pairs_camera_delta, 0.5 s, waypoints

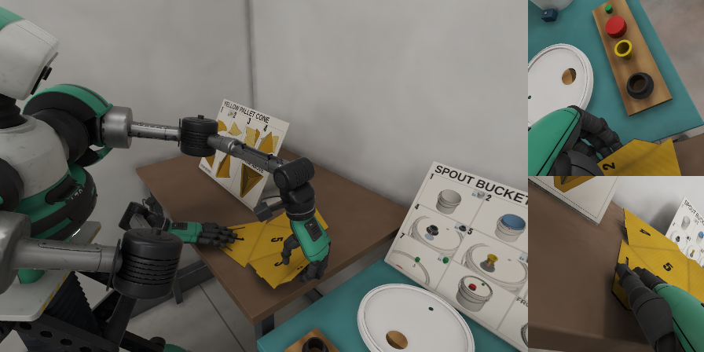R -179 220 912, 31 82 48, 93 -36 2, 30, tips 56 104 74, 27 144 96, 4 154 101, -18 145 97, -40 122 85. L 66 201 688, -28 69 67, -70 -62 35, 30, tips 15 -24 125, 21 -69 125, 4 -69 125, -13 -68 121, -28 -72 109. Base. Camera 1392, -4 -88 -46

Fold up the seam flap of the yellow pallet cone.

R: position x=+1 y=+10 z=+5 rotation rx=-0.5 ry=-2.2 rz=+3.8 grip=-15 thumb thumb_x=+0 thumb_y=+1 thumb_z=+0 index index_x=-1 index_y=-2 index_z=+3 middle middle_x=+1 middle_y=-28 middle_z=+23 ring ring_x=-1 ring_y=-4 ring_z=+4 little little_x=+0 little_y=+0 little_z=+0 | L: position x=+11 y=+35 z=+16 rotation rx=-2.0 ry=+1.3 rz=-2.3 grip=+1 thumb thumb_x=+0 thumb_y=+0 thumb_z=+0 index index_x=+0 index_y=+0 index_z=+0 middle middle_x=+0 middle_y=-1 middle_z=+0 ring ring_x=+0 ring_y=-1 ring_z=+0 little little_x=+0 little_y=+0 little_z=+0 | base forward=+0 left=+0 turn_left=+0.0
